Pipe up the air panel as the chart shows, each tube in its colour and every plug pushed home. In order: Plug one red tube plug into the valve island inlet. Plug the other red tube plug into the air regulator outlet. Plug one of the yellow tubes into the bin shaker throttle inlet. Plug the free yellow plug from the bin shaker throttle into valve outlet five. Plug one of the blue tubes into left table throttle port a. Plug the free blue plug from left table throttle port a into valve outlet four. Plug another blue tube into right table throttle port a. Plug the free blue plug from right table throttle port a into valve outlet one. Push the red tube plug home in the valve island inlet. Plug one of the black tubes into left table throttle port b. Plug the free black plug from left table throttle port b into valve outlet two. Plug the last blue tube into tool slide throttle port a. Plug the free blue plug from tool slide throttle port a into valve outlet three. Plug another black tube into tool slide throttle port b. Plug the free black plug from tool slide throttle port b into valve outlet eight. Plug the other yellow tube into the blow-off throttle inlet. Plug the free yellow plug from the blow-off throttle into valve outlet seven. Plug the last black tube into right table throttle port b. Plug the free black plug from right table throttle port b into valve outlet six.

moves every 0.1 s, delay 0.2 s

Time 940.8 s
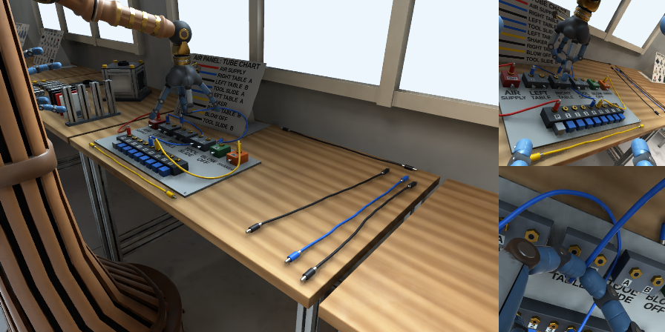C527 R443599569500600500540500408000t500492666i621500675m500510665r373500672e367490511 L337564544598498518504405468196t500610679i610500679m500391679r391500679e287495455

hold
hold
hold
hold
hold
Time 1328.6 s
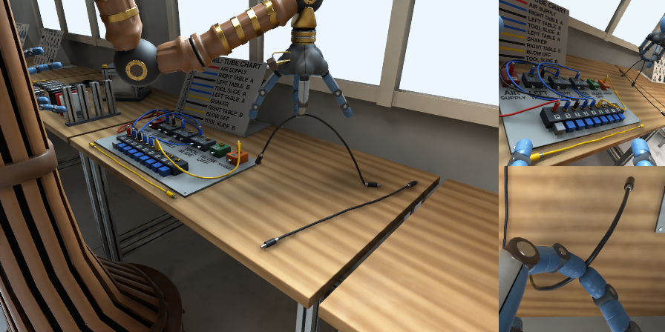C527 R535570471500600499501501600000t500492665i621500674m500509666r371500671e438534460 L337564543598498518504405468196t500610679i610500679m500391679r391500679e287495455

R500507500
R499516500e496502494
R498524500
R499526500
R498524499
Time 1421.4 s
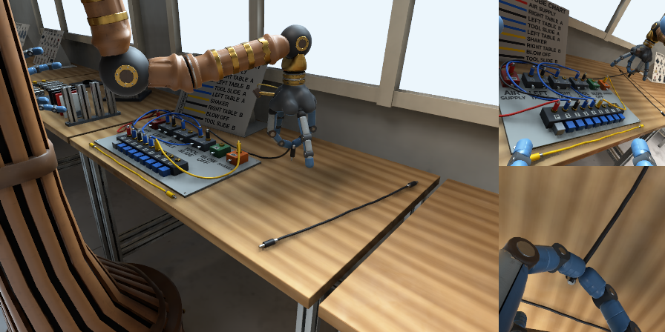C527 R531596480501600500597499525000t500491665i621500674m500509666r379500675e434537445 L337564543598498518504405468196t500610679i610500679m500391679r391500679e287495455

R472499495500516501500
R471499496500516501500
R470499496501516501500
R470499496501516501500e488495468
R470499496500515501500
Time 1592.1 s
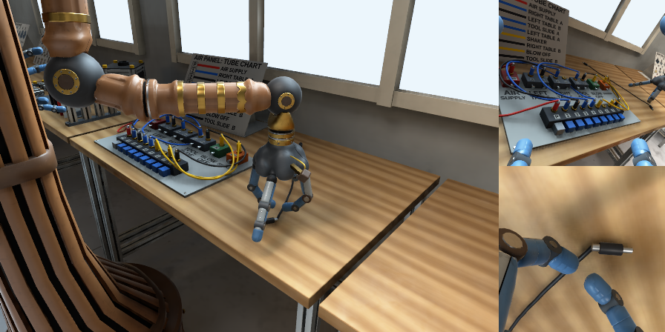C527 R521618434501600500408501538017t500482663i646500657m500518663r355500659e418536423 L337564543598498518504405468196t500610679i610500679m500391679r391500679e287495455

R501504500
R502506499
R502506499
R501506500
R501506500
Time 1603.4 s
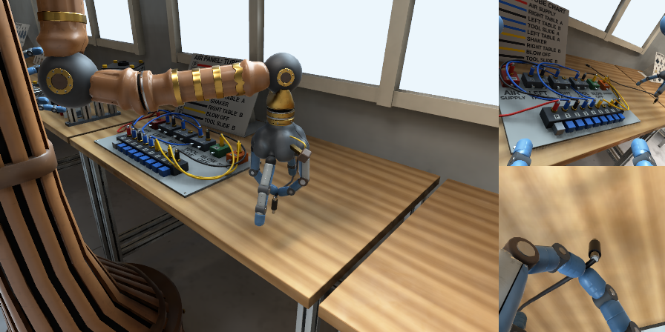C527 R520605431501600500408501538000t500491665i621500674m500510666r379500674e416536421 L337564543598498518504405468196t500610679i610500679m500391679r391500679e287495455

hold
hold
hold
hold
hold
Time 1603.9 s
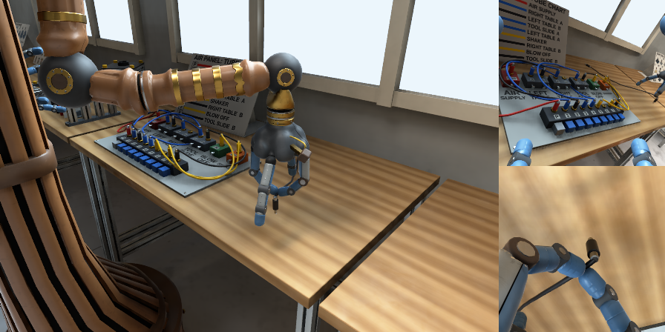C527 R520605431501600500408501538000t500491665i621500674m500510666r379500674e416536421 L337564543598498518504405468196t500610679i610500679m500391679r391500679e287495455

hold
hold
hold
hold
hold
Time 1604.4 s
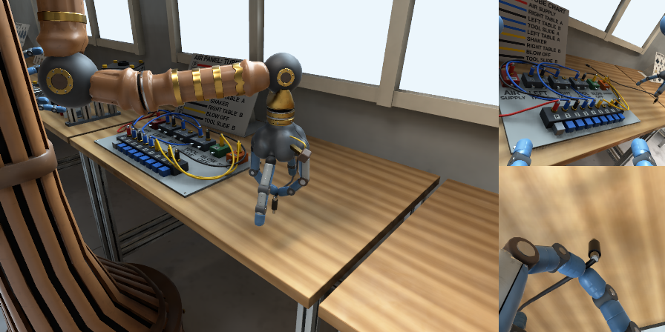C527 R520605431501600500408501538000t500491665i621500674m500510666r379500674e416536421 L337564543598498518504405468196t500610679i610500679m500391679r391500679e287495455

hold
hold
hold
hold
hold
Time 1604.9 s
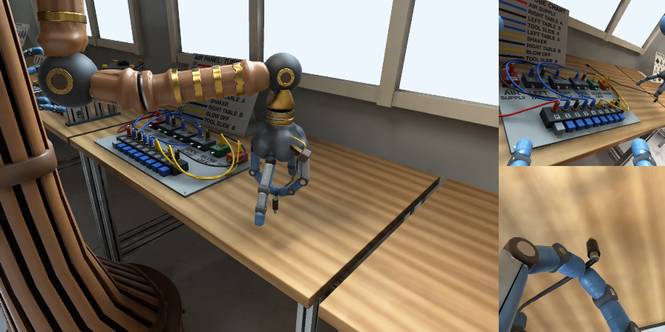C527 R520605431501600500408501538000t500491665i621500674m500510666r379500674e416536421 L337564543598498518504405468196t500610679i610500679m500391679r391500679e287495455

hold
hold
hold
hold
hold
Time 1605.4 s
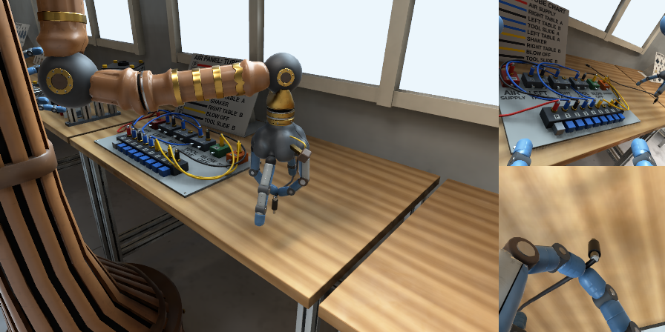C527 R520605431501600500408501538000t500491665i621500674m500510666r379500674e416536421 L337564543598498518504405468196t500610679i610500679m500391679r391500679e287495455

hold
R500492493
R499484486
R496477480500499500500
R493472478
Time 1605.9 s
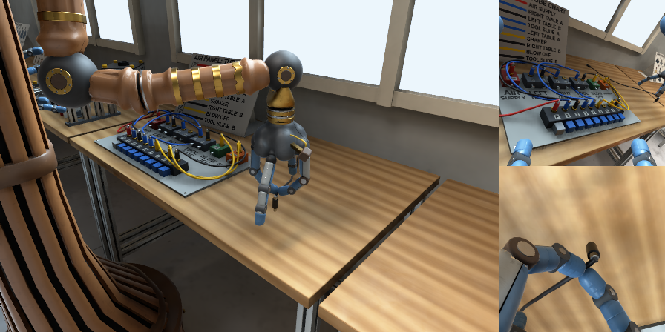C527 R520603429501600499408501538000t500491665i621500674m500510666r379500674e416536421 L337564543598498518504405468196t500610679i610500679m500391679r391500679e287495455

R491470479500499501500
R490471483500498501500
R488473488
R487473492
R484471497500501500500
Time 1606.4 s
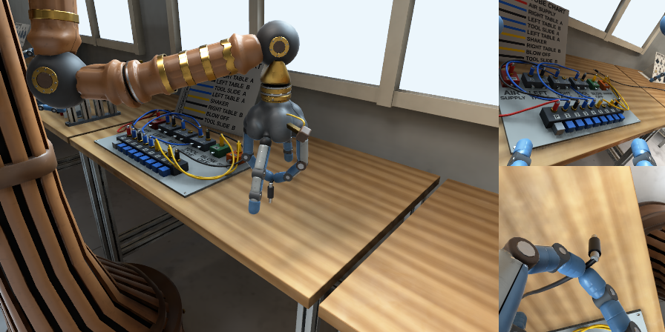C527 R516588418501600500407501536000t500491665i621500674m500510666r379500674e413535418 L337564543598498518504405468196t500610679i610500679m500391679r391500679e287495455

R480470502500503500500
R475473505500504501500
R473477507500504501500e482496494
R475487510500506501500
R479496513500508501500
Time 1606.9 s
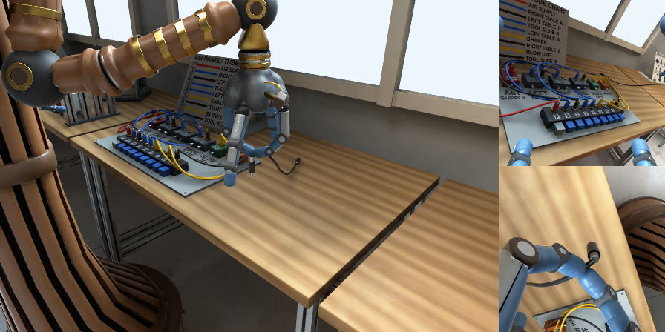C527 R505573418502600499408502540000t500491665i621500674m500510666r379500674e406533413 L337564543598498518504405468196t500610679i610500679m500391679r391500679e287495455

R482501517500509501500
R483501522501509501500
R484500528501509501500
R484499533500509501500
R485500538500510501500
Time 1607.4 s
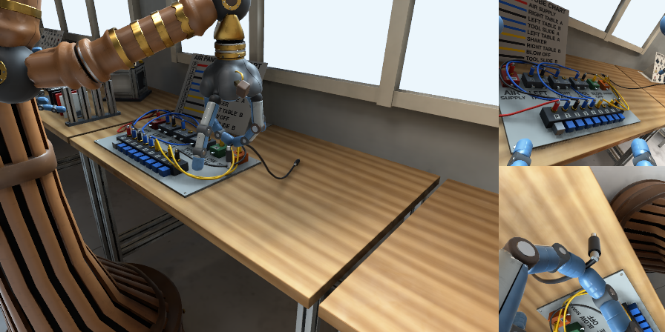C527 R494571427501600499416501554000t500491665i621500674m500510666r379500674e395530410 L337564543598498518504405468196t500610679i610500679m500391679r391500679e287495455

R487501543501510501500
R488501547501509501500
R489500549501508500500
R492500540501507500500
R495500528500505500500
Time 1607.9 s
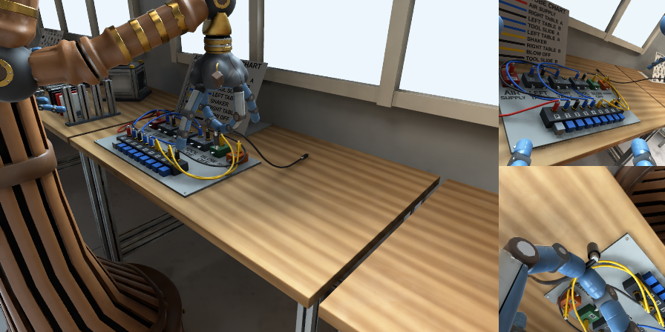C527 R486571449501600499427501568000t500491665i621500674m500510666r379500674e393530412 L337564543598498519504405468196t500610679i610500679m500391679r391500679e287495455

R498500514
R500500504
R501500501501500501500
R501500500
hold
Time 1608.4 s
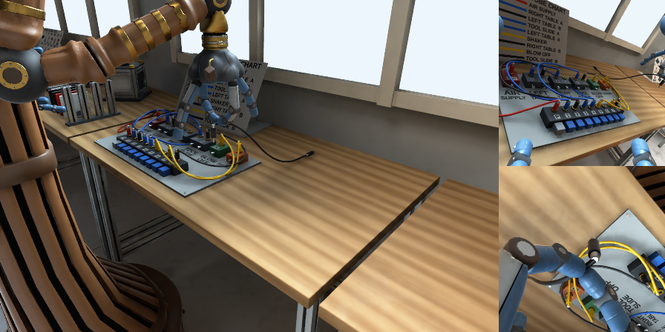C527 R484571459501600499431502573000t500491665i621500674m500510666r379500674e396531414 L337564543598498518504405468196t500610679i610500679m500391679r391500679e287495455

hold
hold
hold
hold
hold
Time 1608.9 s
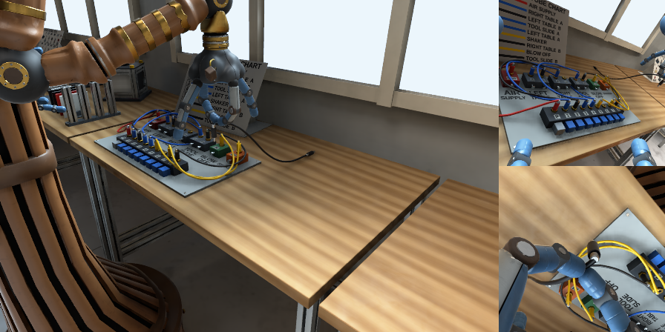C527 R484571459500600499431501573000t500491665i621500674m500510666r379500674e396531414 L337564543598498518504405468196t500610679i610500679m500391679r391500679e287495455

hold
hold
hold
hold
hold
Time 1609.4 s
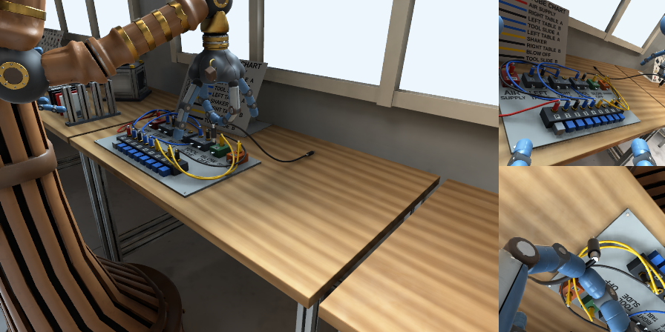C527 R484571459500600499431501573000t500491665i621500674m500510666r379500674e396531414 L337564543598498518504405468196t500610679i610500679m500391679r391500679e287495455

hold
hold
hold
hold
hold
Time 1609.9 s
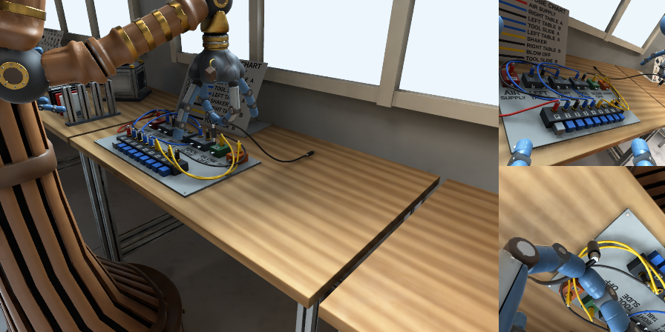C527 R484571459500600499431501573000t500491665i621500674m500510666r379500674e396531414 L337564543598498518504405468196t500610679i610500679m500391679r391500679e287495455

hold
hold
hold
hold
hold
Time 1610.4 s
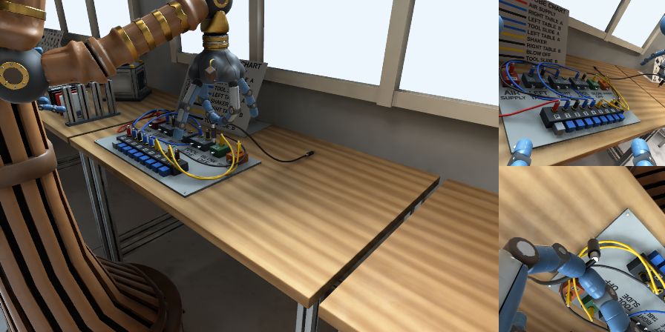C527 R485571459500600499431501573000t500491665i621500674m500510666r379500674e396531414 L337564543598498518504405468196t500610679i610500679m500391679r391500679e287495455

hold
hold
hold
hold
hold
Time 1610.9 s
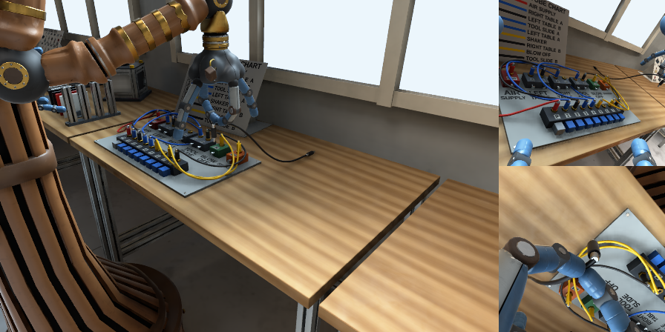C527 R484571459500600499431501573000t500491665i621500674m500510666r379500674e396531414 L337564543598498518504405468196t500610679i610500679m500391679r391500679e287495455

hold
hold
hold
hold
hold
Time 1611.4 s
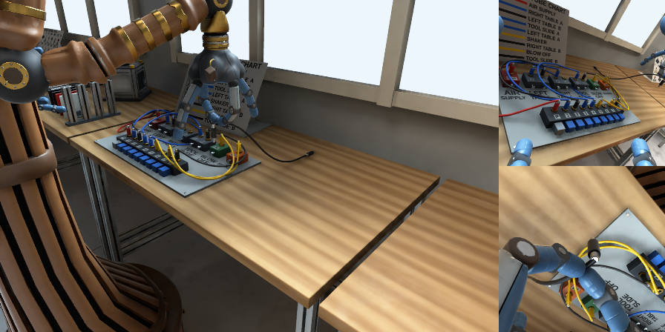C527 R485571459500600499431501573000t500491665i621500674m500510666r379500674e396531414 L337564543598498518504405468196t500610679i610500679m500391679r391500679e287495455

hold
hold
hold
hold
hold
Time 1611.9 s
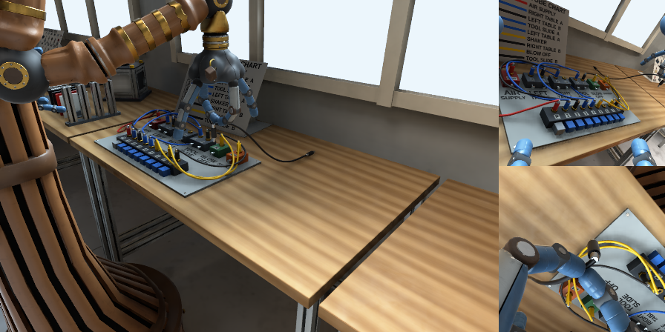C527 R484571459500600499431501573000t500491665i621500674m500510666r379500674e396531414 L337564543598498518504405468196t500610679i610500679m500391679r391500679e287495455

hold
R500500502
R498500510500503500500e499501505
R495500519500506500500
R493500530500509500500
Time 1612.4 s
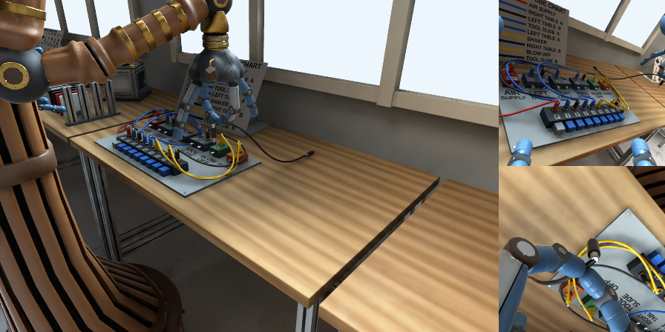C527 R484571460500600499432501573000t500491665i621500674m500510666r379500674e396531414 L337564543598498518504405468196t500610679i610500679m500391679r391500679e287495455

R491500537500511500500
R490499539500512500500
R490499539501512500500
R490499539501512500500
R490499539500512500500
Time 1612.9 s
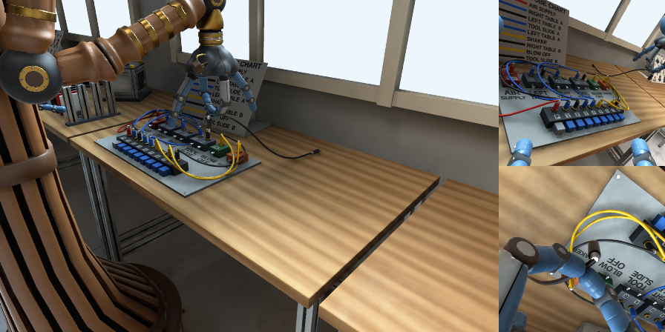C527 R480571478501600499447501585000t500491665i621500674m500510666r379500674e399533419 L337564543598498518504405468196t500610679i610500679m500391679r391500679e287495455

R490500538500512501500
R490501536501511501500
R493501526501508500500e504502512
R496500515501505500500
R496500510501504500500e494500511
